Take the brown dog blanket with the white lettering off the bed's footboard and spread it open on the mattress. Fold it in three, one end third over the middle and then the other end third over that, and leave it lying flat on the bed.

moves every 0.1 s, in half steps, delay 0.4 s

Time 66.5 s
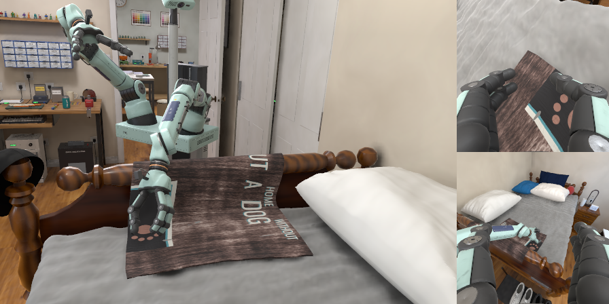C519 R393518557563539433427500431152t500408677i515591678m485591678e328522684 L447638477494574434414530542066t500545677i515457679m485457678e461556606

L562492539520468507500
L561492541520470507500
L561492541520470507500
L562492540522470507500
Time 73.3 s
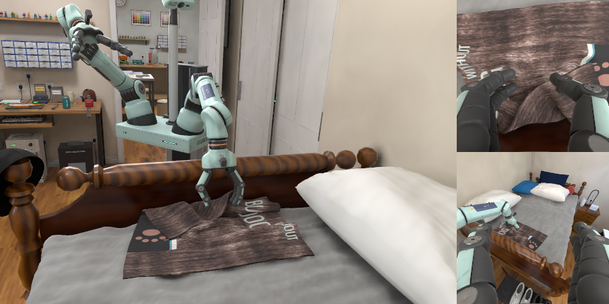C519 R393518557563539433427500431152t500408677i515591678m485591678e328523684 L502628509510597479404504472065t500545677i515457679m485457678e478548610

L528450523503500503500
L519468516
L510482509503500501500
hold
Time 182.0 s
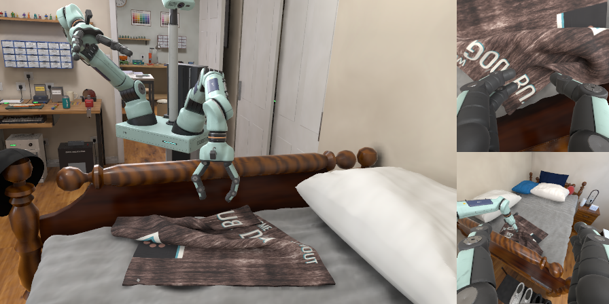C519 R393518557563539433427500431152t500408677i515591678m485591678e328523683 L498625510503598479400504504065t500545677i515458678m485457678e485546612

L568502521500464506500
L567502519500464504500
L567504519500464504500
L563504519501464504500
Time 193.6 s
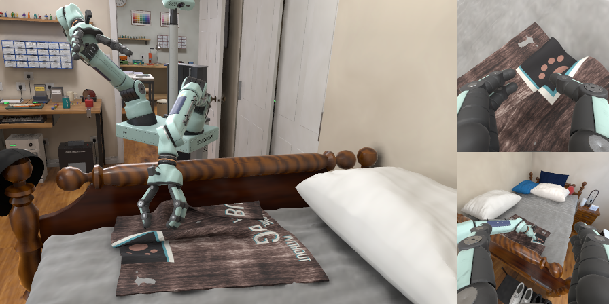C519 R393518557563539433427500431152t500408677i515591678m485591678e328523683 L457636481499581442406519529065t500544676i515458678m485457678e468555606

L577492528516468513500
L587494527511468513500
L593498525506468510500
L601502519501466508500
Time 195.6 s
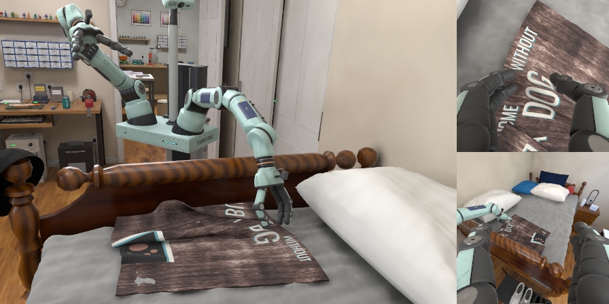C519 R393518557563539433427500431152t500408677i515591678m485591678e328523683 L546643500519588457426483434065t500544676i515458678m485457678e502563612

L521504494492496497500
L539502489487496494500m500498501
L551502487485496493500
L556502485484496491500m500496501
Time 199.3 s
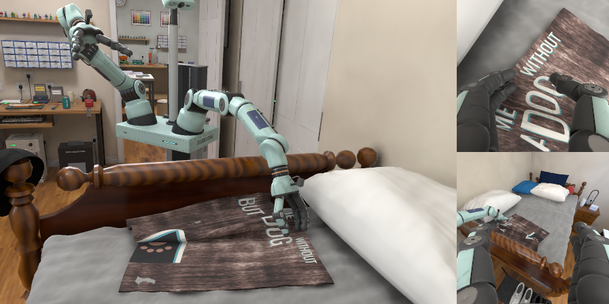C519 R393518557563539433427500431152t500408677i515591678m485591678e328523683 L563650503525585453431482430066t500544677i515458678m485455679e508569613

L477470545522522502500
L481488550525526503500
L481498550527526505500m500501500
L483502551528526506500
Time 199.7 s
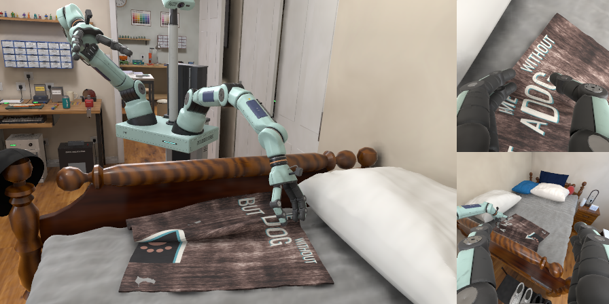C519 R393518557563539433427500431152t500408677i515591678m485591678e328523683 L559640506523586455429483431065t500544677i515458678m485455678e507560615

L482502549528528506500
L482504549527528505500
L482504549527526505500
L482504549527524505500
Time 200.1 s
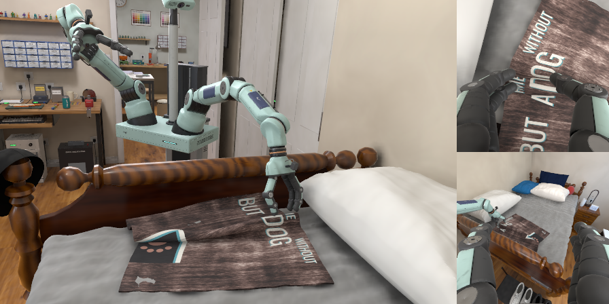C519 R393518557563539433427500431152t500408677i515591678m485591678e328523683 L555637516514594468418493443065t500544677i515458678m485456678e508553617

L485508544525522503500
L488522535519518504500
L490532525514512503500
L494540517510506503500
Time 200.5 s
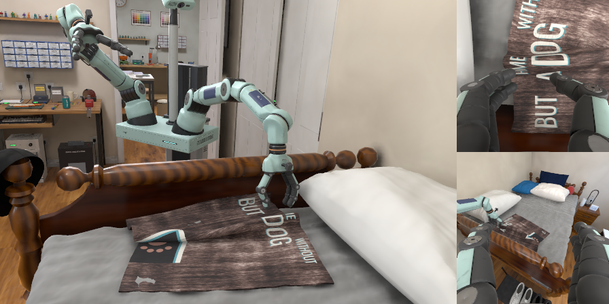C519 R393518557563539433427500431152t500408677i515591678m485591678e328523683 L551638527506599484409499459065t500544677i515458678m485457678e509554617

L497544510507504502500
L498546507
L500542504503500501500
L499530503
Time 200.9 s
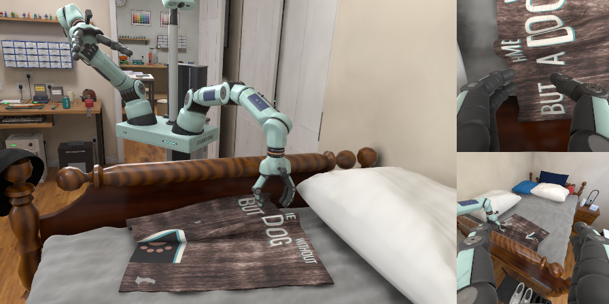C519 R393518557563539433427500431152t500408677i515591678m485591678e328523683 L548643534503600496405501470065t500544677i515458678m485457678e509558616

L498520505503500501500
L496510517
L496504529503500501500e508458516
L496504545504500500500e513446523
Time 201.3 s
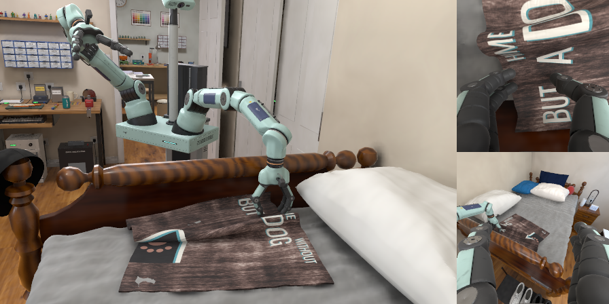C519 R393518556563539433427500431152t500408677i515591678m485591678e328523683 L548652535502600499404501471065t500544677i515458678m485457678e509564615

L495504553507500502500i500499500
L494502552
L495502543504498500500
L497498525i500499501
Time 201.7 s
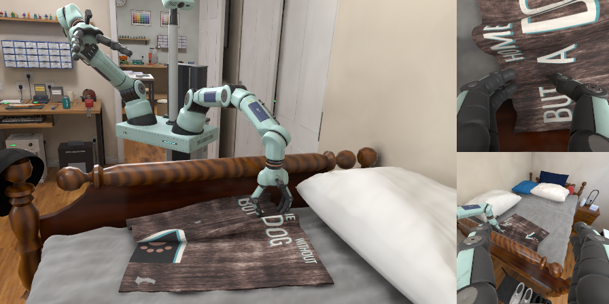C519 R393518557563539433427500431152t500408677i515591678m485591678e328523683 L547653539501600500404501471065t500544676i515458678m485457678e510561616

L496488506
L490470491500502500500
L482450481498502501500
L473438474496500500500
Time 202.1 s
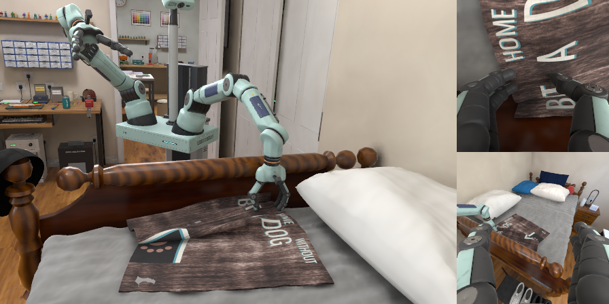C519 R393518557563539433427500431152t500408677i515591678m485591678e328523683 L546653548501600503404501471065t500545676i515457678m485457678e512550620

L458438469493500498500
L438442461491500499500i500501499
L422446457489500500500
L415450456487500499500
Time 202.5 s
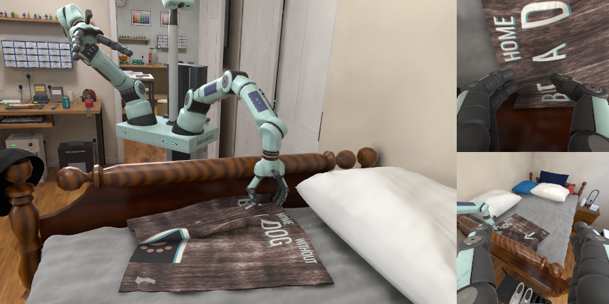C519 R393518557563539433427500431152t500408677i515591678m485591678e329523683 L544646546500600502404501471065t500544677i515456679m485457678e510547621

L415452457487500499500
L415452457487500501500
L415454456487500501500
L413454456487500501500
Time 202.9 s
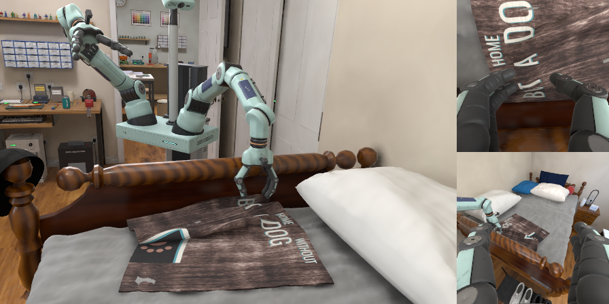C519 R393518556563539433427500431152t500408677i515591678m485591678e328523683 L530634537501600495404500471065t500544677i515457678m485457678e504539621

L415452456487500499500
L415452457487500499500
L418454459489500500500
L428460463489500500500
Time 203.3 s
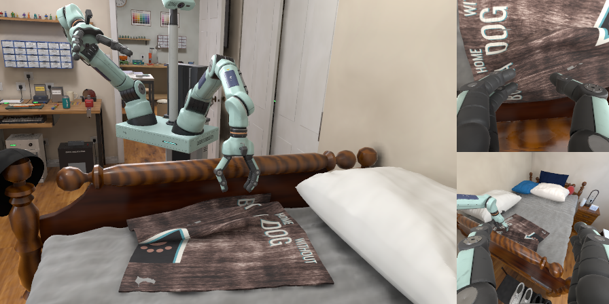C519 R393518556563539433427500431152t500408677i515591678m485591678e328523683 L512624527502599485404497471065t500544677i515457678m485457678e495532622

L442470471491500499500e478496498
L462478480e489500500
L479486489496500500500e495498498
L492494495e496496500
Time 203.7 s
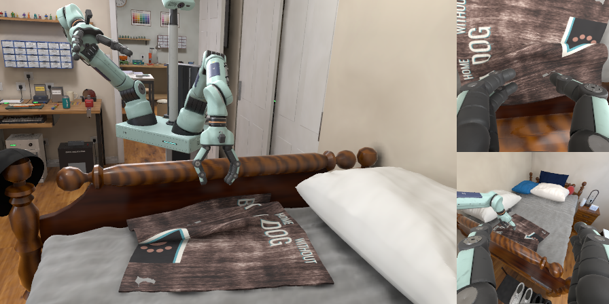C519 R393518557563539433427500431152t500408677i515591678m485591678e328523683 L494614518503597477404496471065t500544677i515457678m485457678e486529621

hold
hold
hold
L493508498502500499500
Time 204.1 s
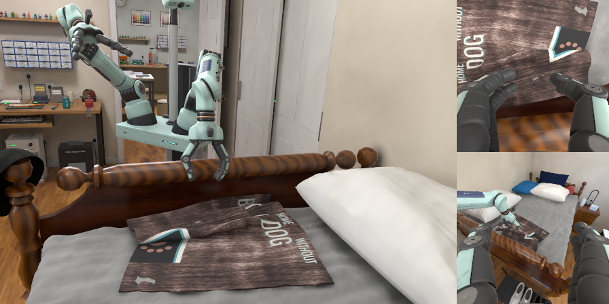C519 R393518556563539433427500431152t500408677i515591678m485591678e328523683 L487610514503596473404495471065t500544677i515457678m485457678e482528621

L483520496501500497500
L466538489502500495500
L453552484505500490500
L441568480506500487500
L433576476506500487500
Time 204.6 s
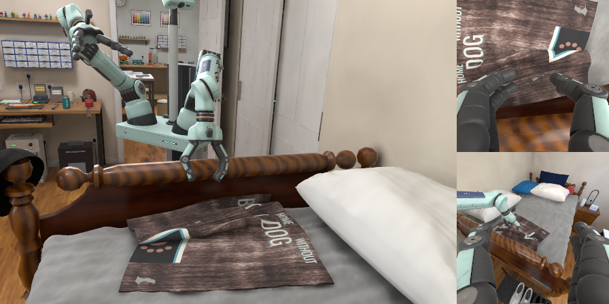C519 R393518557563539433427500431152t500408677i515591678m485591678e328523683 L486611514504596473404496471065t500544677i515457678m485457678e482529620

L434576478506500487500
L441572480506500487500
L456562485503500490500
L473554491502502495500
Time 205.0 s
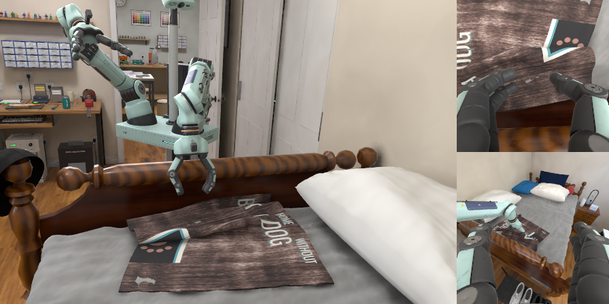C519 R393518556563539433427500431152t500408677i515591678m485591678e328523683 L475623510510597477404503471065t500544677i515457678m485457678e474536615

L488546496
L495546498499500498500
L497546499
L498544501
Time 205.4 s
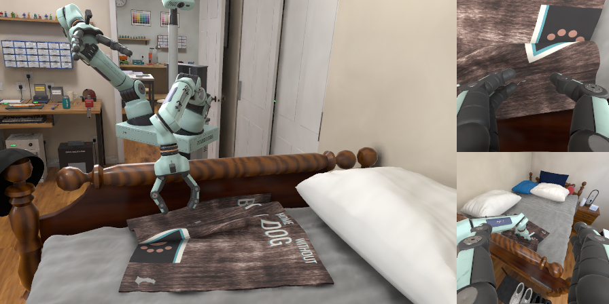C519 R393518556563539433427500431152t500408677i515591678m485591678e328523683 L464638506518596480405512472065t500544677i515457678m485457678e461552607

L501536502
L501526502
L498514511503498501500
L497504527507498502500
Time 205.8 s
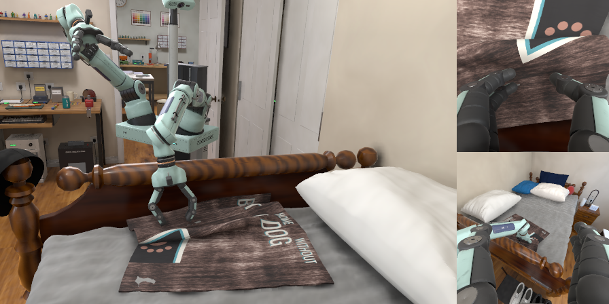C519 R393518556563539433427500431152t500408677i515591678m485591678e328523683 L463648506519596481405513472065t500544677i515457678m485457678e459558605

L498504546512496504500
L499504558517496506500
L499504560526498507500
L498502552531500509500
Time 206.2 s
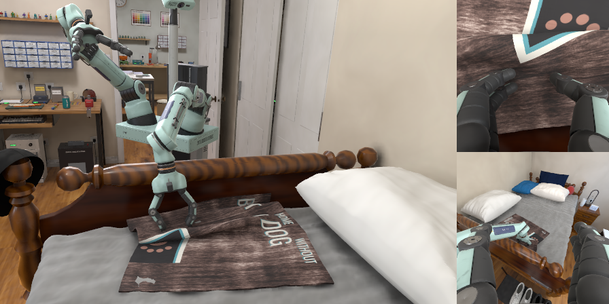C519 R393518557563539433427500431152t500408677i515591678m485591678e328523683 L463652508518597482405513471064t500544676i515457678m485457678e459560605

L497502544531502509500
L498502539530502510500
L499502530523502509500t500501500
L498502518515500505500
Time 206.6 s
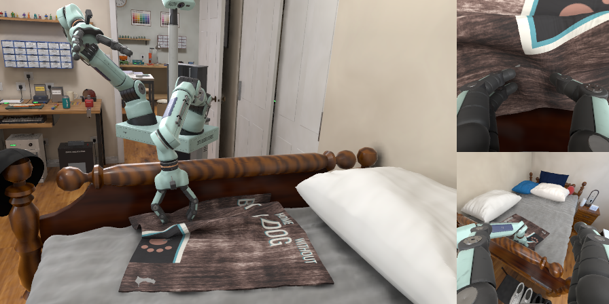C519 R393518557563539433427500431152t500408677i515591678m485591678e328523683 L463652519514599495405512471065t500544676i515457678m485457678e461555606

L499502509
Lt500501501
L500500504502502499500
L499500503
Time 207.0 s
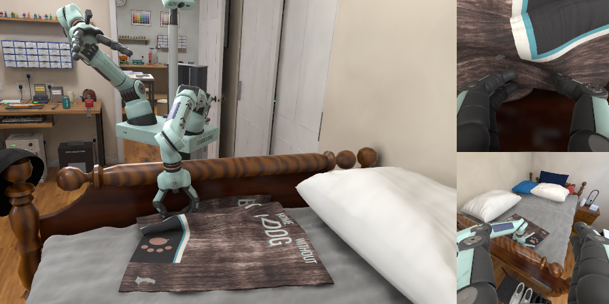C519 R393518557563539433427500431152t500408677i515591678m485591678e328523683 L462652526507599512404510474065t500544676i515457678m485457678e463563604

hold
hold
hold
L499492496498500501500
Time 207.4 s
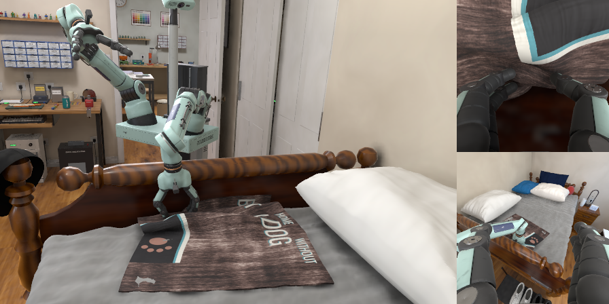C519 R393518557563539433427500431152t500408677i515591678m485591678e328523683 L462652527507599515404511474065t500545677i515457678m485457678e463565604

L498480490496500500500
L498458477489502500500t500500499
L496440467485504499500
L491440460480512499500
L488456457480520499500
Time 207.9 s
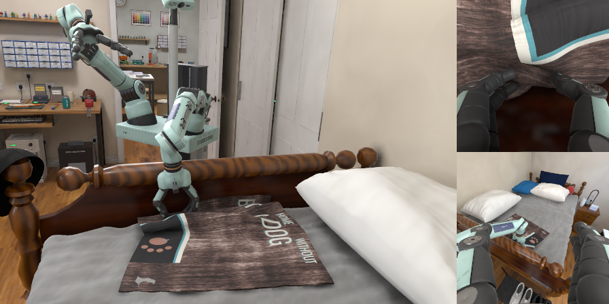C519 R393518556563539433427500431152t500408677i515591678m485591678e328523683 L462651526507599514404510474065t500545677i515457678m485457678e463565604

L484474457482528498500
L484490459484532498500
L486500463484534498500
L486500464483534496500
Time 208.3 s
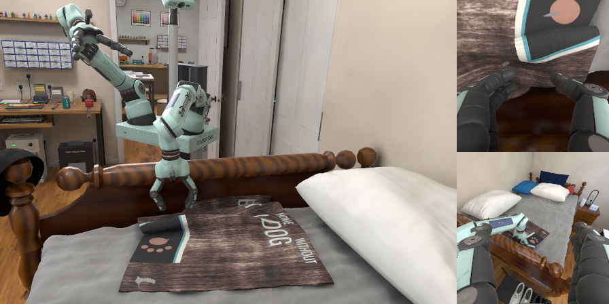C519 R393518557563539433427500431152t500408677i515591678m485591678e328523683 L461640519508600502402508480065t500545676i515457678m485457678e462559605

L484498463483534496500
L484498463484534498500
L486502463484534498500
L488500462484534498500
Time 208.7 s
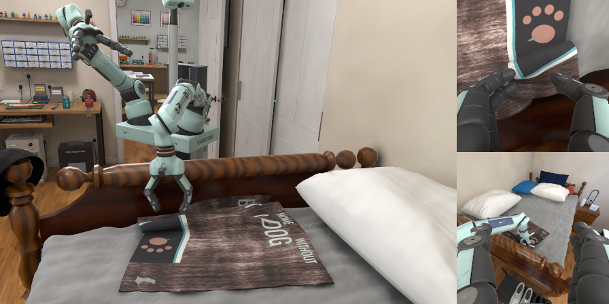C519 R393518556563539433427500431152t500408677i515591678m485591678e328523683 L458639510508599489400509502065t500545676i515457678m485457678e461557606

L486500463484534498500
L484500463484534498500
L486500463484534498500
L486500463484534498500
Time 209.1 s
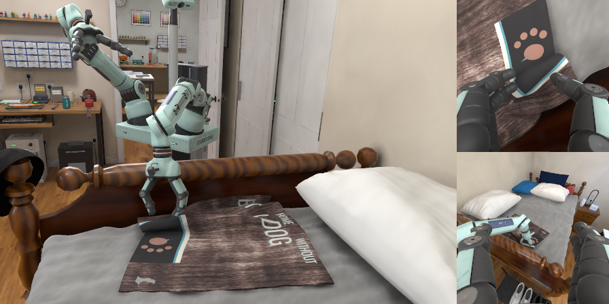C519 R393518556563539433427500431152t500408677i515591678m485591678e328523683 L454638502506597476404513526065t500545676i515457678m485457678e461556606

L487504466484532498500
L489508472487526499500
L492522479491518499500
L497536486496512500500
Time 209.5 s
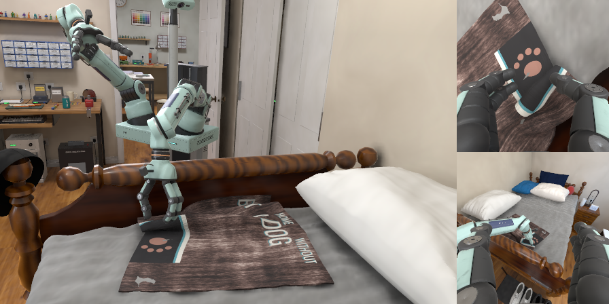C519 R393518557563539433427500431152t500408677i515591678m485591678e328523683 L451638494501593464414519547065t500545676i515457678m485457678e462558605

L498544494
L499542498
L498536501
L499528498e505522496
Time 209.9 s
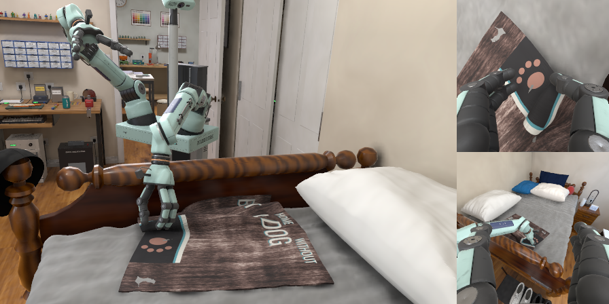C519 R393518557563539433427500431152t500408677i515591678m485591678e328523683 L449642488495590458424524560065t500545676i515457678m485457678e464562604

L493516494496500501500
L486504486492502501500
L471502475485504501500t500500501
L459502464479504502500
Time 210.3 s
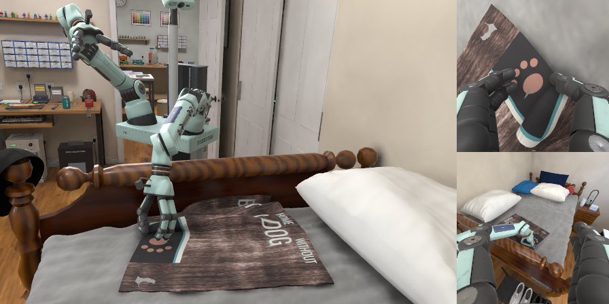C519 R393518557563539433427500431152t500408677i515591678m485591678e328523683 L448650488495590457425524561065t500545676i515457678m485457678e464567603

L453502460475504503500t500501501
R500500500 L452502458475504503500
L453504460475504503500t500503501
L455504461476504505500t500504501
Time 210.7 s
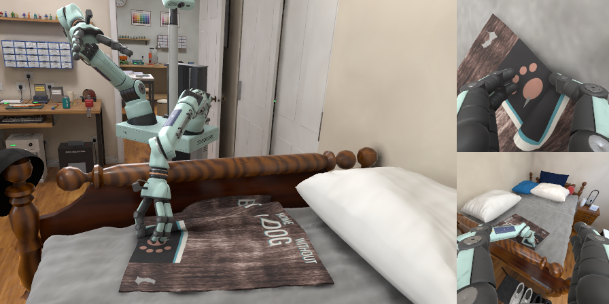C519 R393518557563539433427500431152t500408677i515591678m485591678e328523683 L445651484493587451425528561063t500543676i515457678m485457678e464569603

L463504471480504503500
L475504480485502501500t500505501
L486506490492500501500t500505501
L494506496t500506500
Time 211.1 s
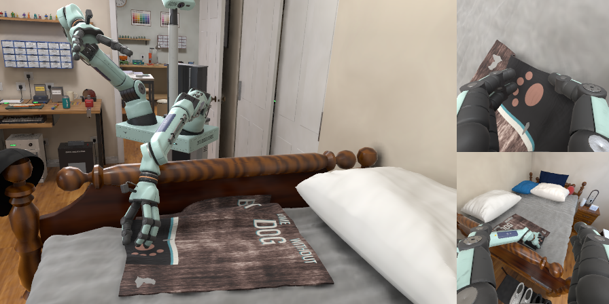C519 R393518557563539433427500431152t500408677i515591678m485591678e328523683 L435650475489577438427536558062t500542676i515457678m485457678e461572603

hold
hold
L496506500t500506501
hold
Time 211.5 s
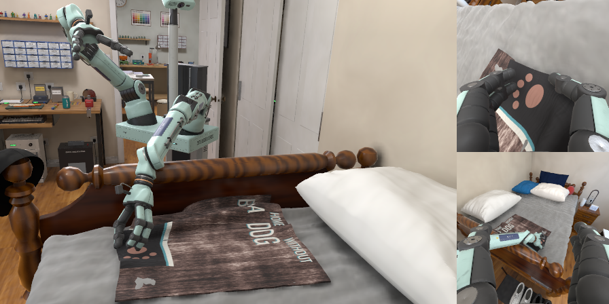C519 R393518557563539433427500431152t500408677i515591678m485591678e328523683 L432650472487572432427540556063t500542677i515457678m485457678e459575602

Lt500506501
L496502500t500506501
L496492500
L498474501t500506501
L507448502501496502500
L526438507504490505500t500498500
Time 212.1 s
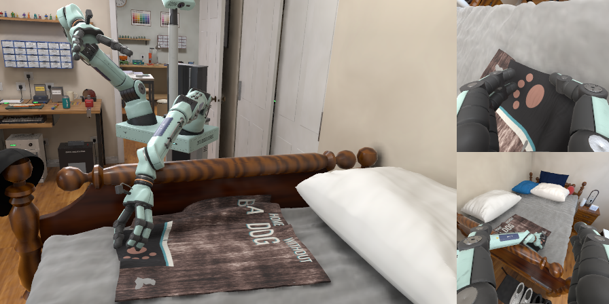C519 R394518557563539433427500431152t500408677i515591678m485591678e328523683 L432650472487572431427540555064t500544676i515457678m485457678e459575602

R501498502 L551454517510480509500t500496499
L571476522513472512500t500495499
L579486523514468514500
L579490523514468514500
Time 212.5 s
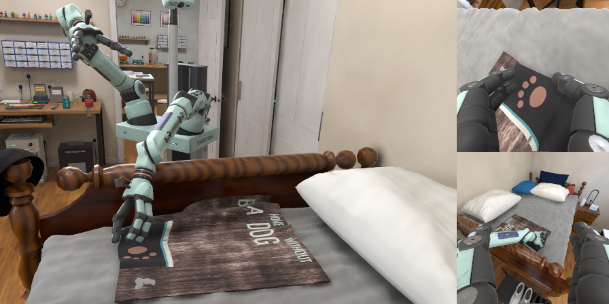C519 R393518556563539433427500431152t500408677i515591678m485591678e328523683 L432642472487572431425539554070t500550677i515457678m485457678e459570603

L579490523513468512500
L580490525513468512500
L580488525514468514500
L579488523514468514500
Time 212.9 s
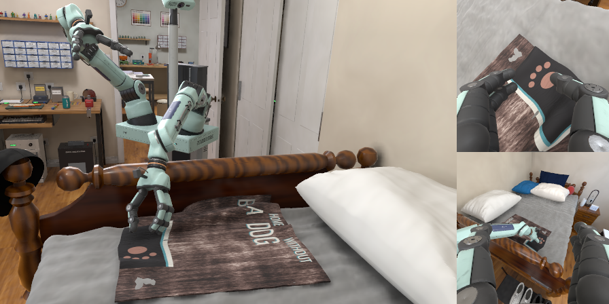C519 R393518557563539433427500431152t500408677i515591678m485591678e328523683 L447637476494577436413527540065t500545677i515457678m485457678e464560605

L579490523516468513500
L581490522516468513500
R500500500 L583490522514468514500
L588492522509468514500e541506501
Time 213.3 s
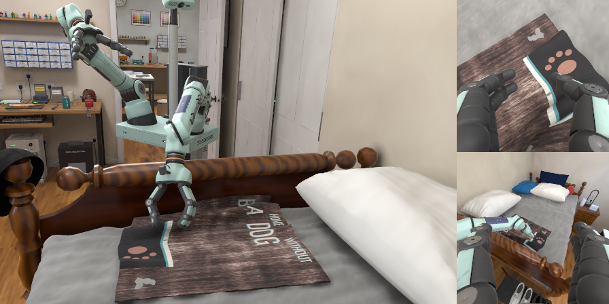C519 R393518557563539433427500431152t500408677i515591678m485591678e328523683 L465635482500582443403514520065t500545676i515457678m485457678e470554607

L595496519504466511500
L602500515500466511500
L604504509495468508500
L608506508490470506500
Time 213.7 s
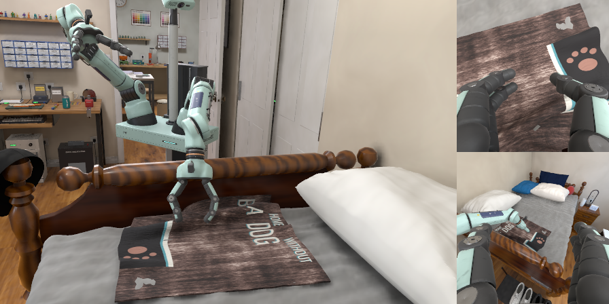C519 R393518557563539433427500431152t500408677i515591678m485591678e328523683 L482633487504588452400503498065t500545676i515457678m485457678e476555607

L607508506489470504500
L607508506487470505500
L607508504487470505500
L607508506487470505500
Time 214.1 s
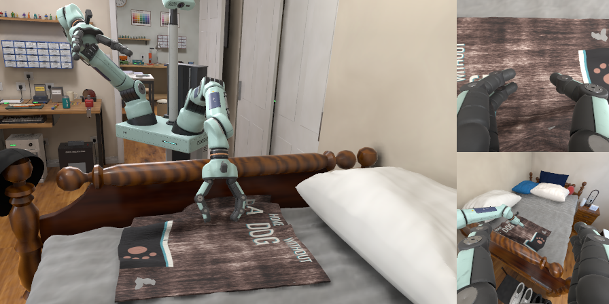C519 R393518556563539433427500431152t500408677i515591678m485591678e328523683 L504634489509587452404495473065t500545676i515457678m485457678e486555609

L607508504488472507500
L600508505487472505500
L587514503491476504500
L565520503493482503500
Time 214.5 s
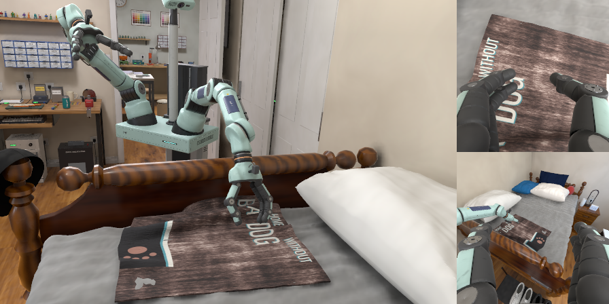C519 R393518556563539433427500431152t500408677i515591678m485591678e328523683 L528635491516583447412488454065t500545676i515457678m485457678e494555611

L541530501494488502500
L522538500496494500500
L507542502
L500542500
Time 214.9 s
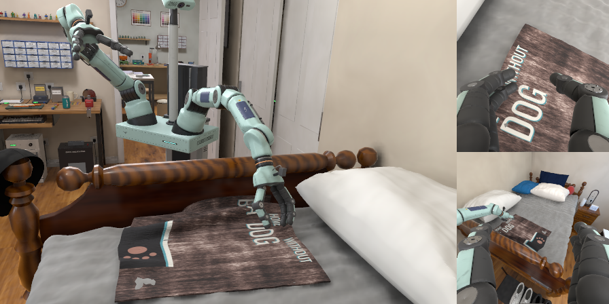C519 R393518557563539433427500431152t500408677i515591678m485591678e328523683 L548638492523580445423481439065t500545676i515457678m485457678e501562611

L499534498
L504524500497498499500
L513510499495498498500
L523504500492498497500
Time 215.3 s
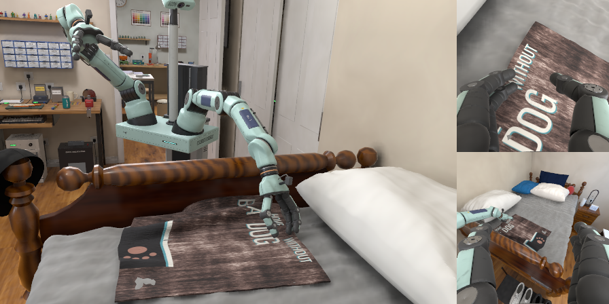C519 R393518556563539433427500431152t500408677i515591678m485591678e328523683 L552646492525579444426479437065t500545676i515457678m485457678e503568611

L544506496490496495500
L558504495486494492500m500496501
L562504495484494491500m500494501
L556504496485494493500
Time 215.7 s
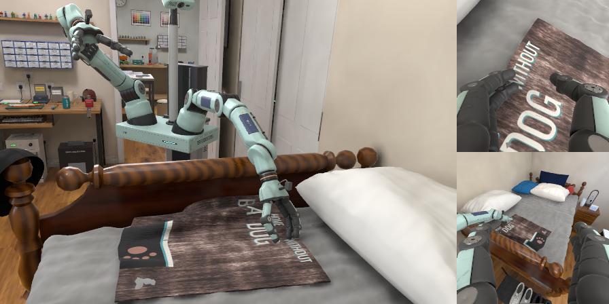C519 R393518557563539433427500431152t500408677i515591678m485591678e328523683 L554649492527577442426478436064t500545676i515457678m485459678e503571611

L544504498487496494500m500492501
L530504499492498495500m500491501
L515504501m500490501
Lm500490501
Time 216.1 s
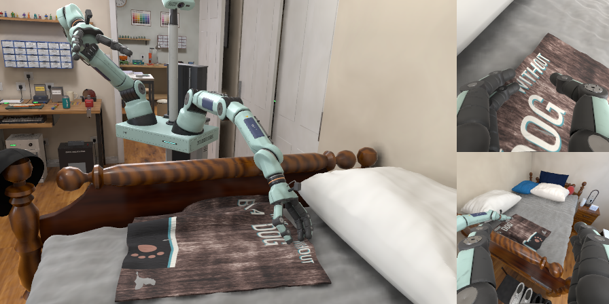C519 R393518557563539433427500431152t500408677i515591678m485591678e328523683 L564649490533570437428475436063t500545676i515457678m485462677e506574612

Lm500490502
Lm500490502
Lm500489502
L503506501
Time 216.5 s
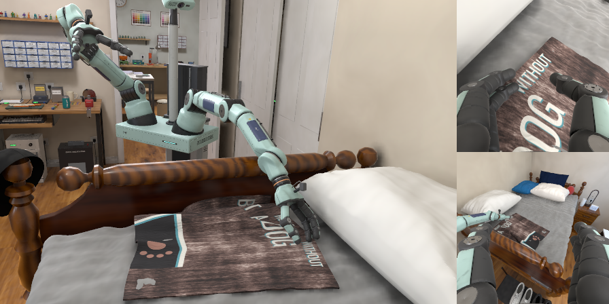C519 R393518557563539433427500431152t500408677i515591678m485591678e328523683 L569649490536566434428474436064t500545676i515457678m485460677e508576612

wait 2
Lm500490501
L503506503
L503498503
L503484501
L496460501502502499500
L483438500504504499500m500497500
L448444503510514498500m500506499
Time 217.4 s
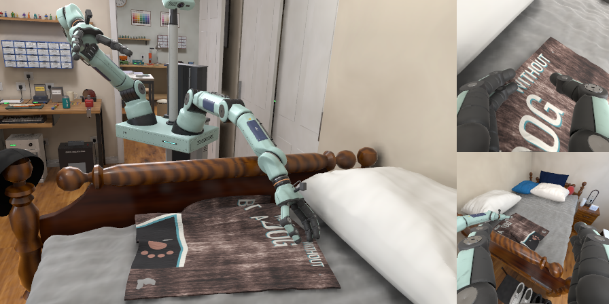C519 R393518557563539433427500431152t500408677i515591678m485591678e328523683 L569649490536566434428474436065t500545676i515457678m485457678e508576612

R498500501 L416466504518524497500m500508499e488438507
L399482504523528498500
R500500500 L394488504523530498500
L395490506522530496500m500502500
